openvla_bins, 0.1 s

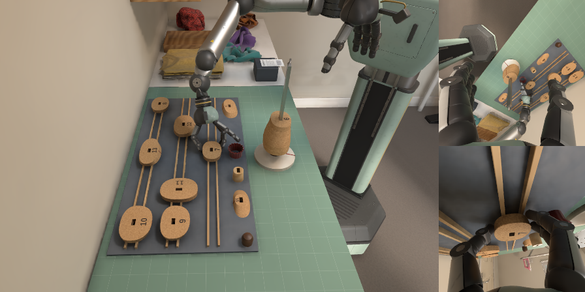R -31 -1 1107, 17 97 16, 98 -17 1, 62, tips 0 -40 145, 23 32 146, 0 40 147, -23 101 131. L 305 -213 711, 0 74 67, -79 41 -45, 126, tips 0 76 145, 23 -74 147, 0 -74 147, -23 -74 147. Base. Camera 1575, 0 -74 -67

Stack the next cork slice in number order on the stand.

128 128 128 128 128 128 93 128 130 128 128 127 128 128 126 128 128 127 129 128 128 128 128 128 128 255 128 128 128 128 128 128 128 128 128 128 128 128 128 128 128
